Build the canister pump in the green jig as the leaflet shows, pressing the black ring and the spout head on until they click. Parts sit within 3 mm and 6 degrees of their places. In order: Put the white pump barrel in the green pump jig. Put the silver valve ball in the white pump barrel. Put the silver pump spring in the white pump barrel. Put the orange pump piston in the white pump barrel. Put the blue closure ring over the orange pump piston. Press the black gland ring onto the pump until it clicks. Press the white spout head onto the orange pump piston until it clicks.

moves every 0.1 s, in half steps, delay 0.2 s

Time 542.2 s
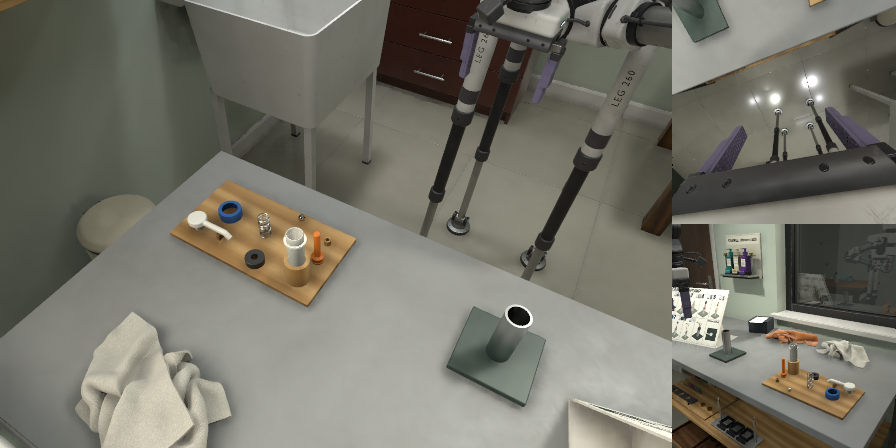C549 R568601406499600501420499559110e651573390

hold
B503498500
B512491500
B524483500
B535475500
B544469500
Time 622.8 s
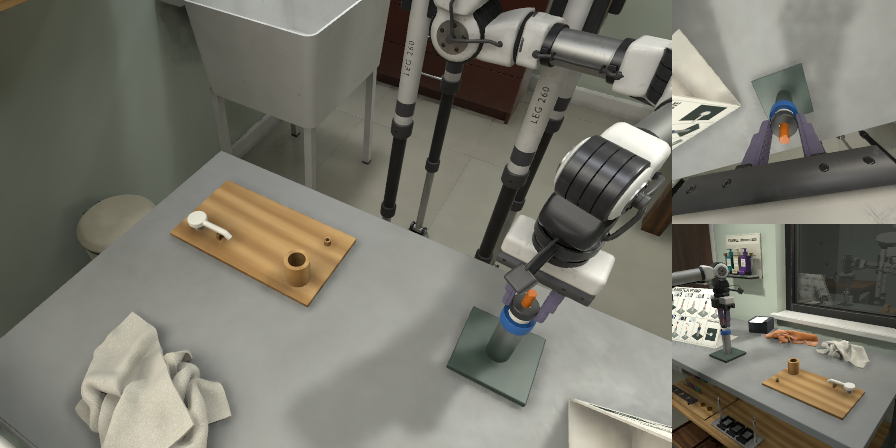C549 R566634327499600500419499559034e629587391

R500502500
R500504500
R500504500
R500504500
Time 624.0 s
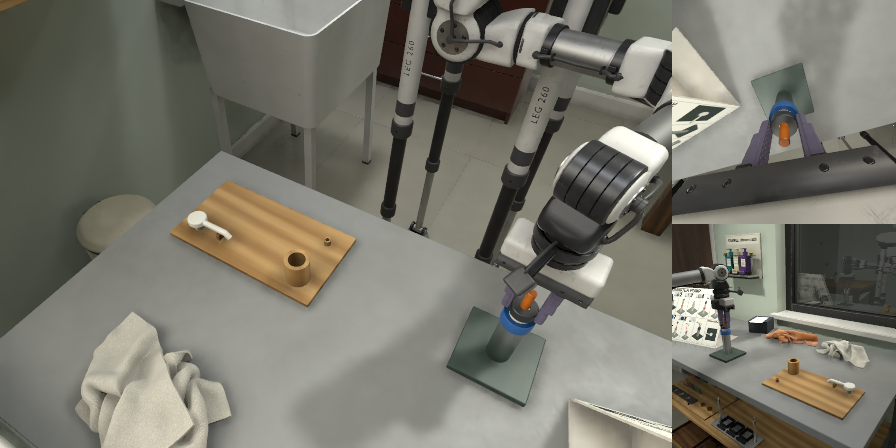C549 R567636327499600501419499559034e630588392

R498504499
R498504499
R500504500
R502506501
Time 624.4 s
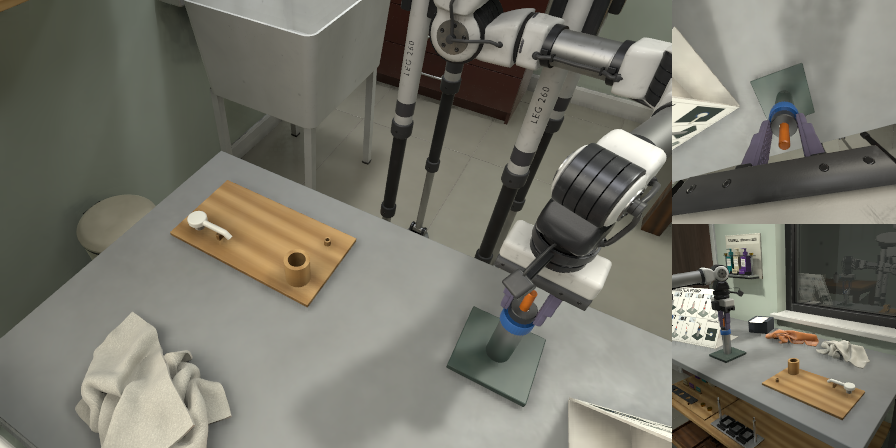C549 R566637327499600501419499559034e630588391

R502506501
R500508500
R500508500
R500510500
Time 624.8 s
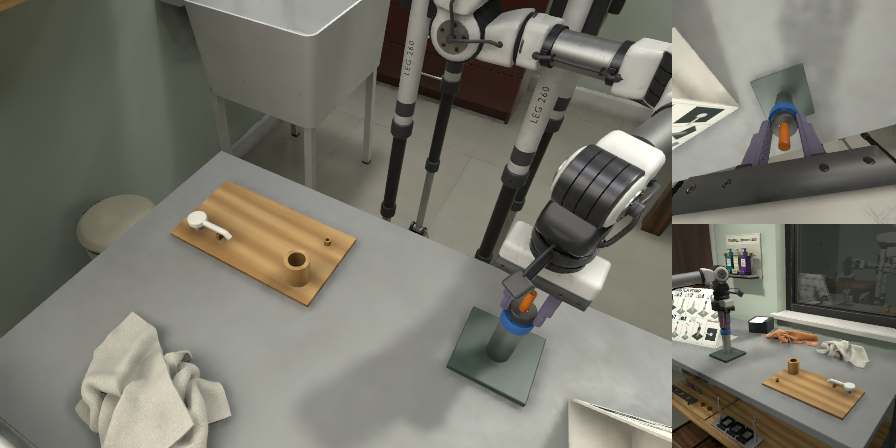C549 R566637327499600500419499559034e630589392

R500512500
R500514500
R500516500
hold
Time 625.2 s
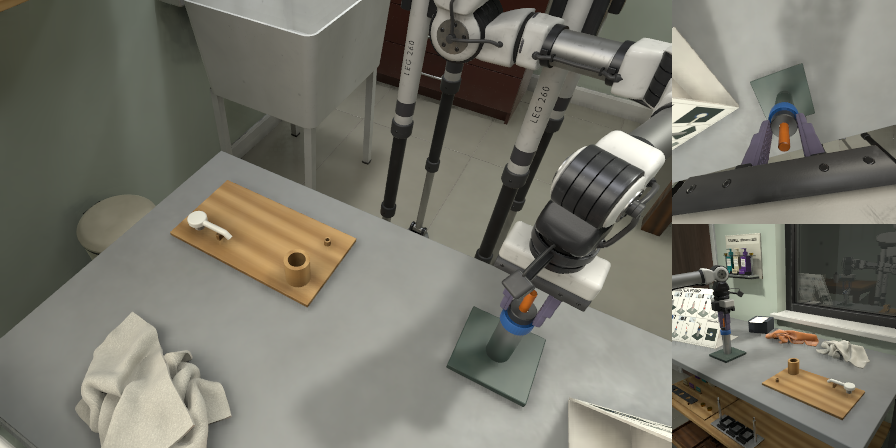C549 R566637327499600500419499559034e630589392

hold
R500512500
R500508500
R500506500
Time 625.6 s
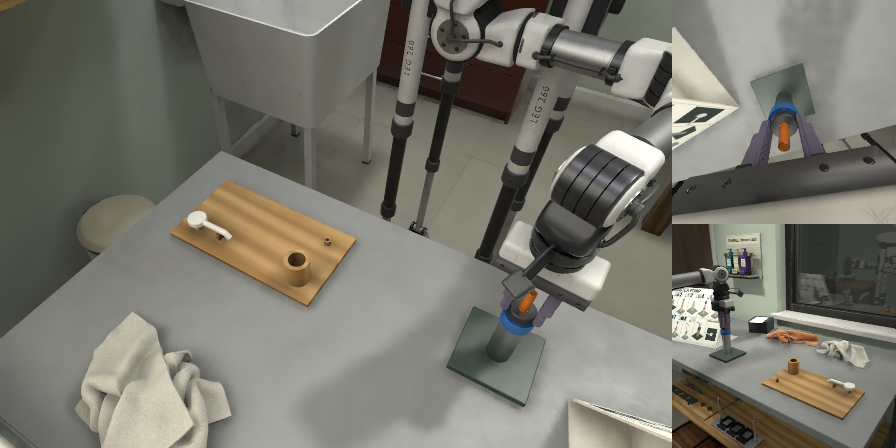C549 R566637327499600500419499559034e630589392

R500502500
R500500500
R498498499
R500496500
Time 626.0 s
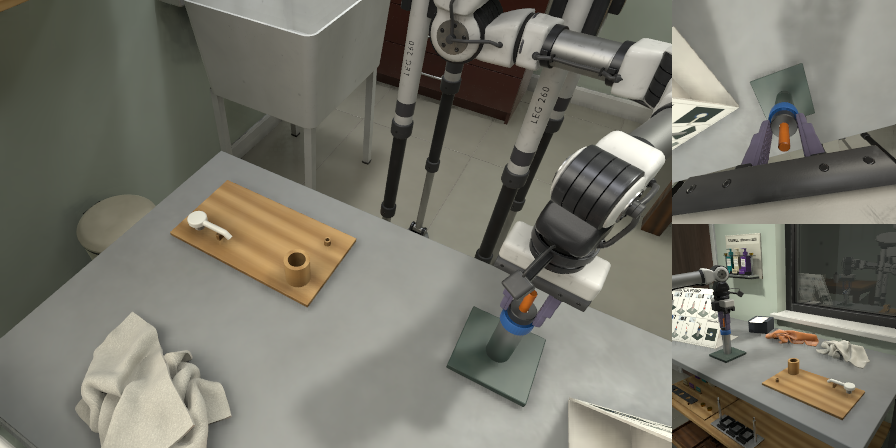C549 R566637327499600500419499559034e630589392

R500494500
hold
hold
hold
